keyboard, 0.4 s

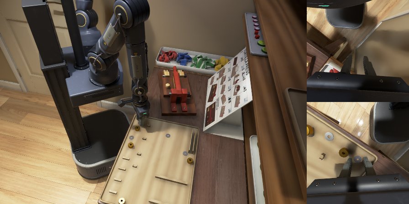R -37 815 702, 0 100 0, -42 0 91, 32. L -124 663 1303, 0 100 0, -40 0 92, 30. Base. Camera 1601, 2 70 71, 100 -3 0

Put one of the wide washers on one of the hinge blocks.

R> a1 f8
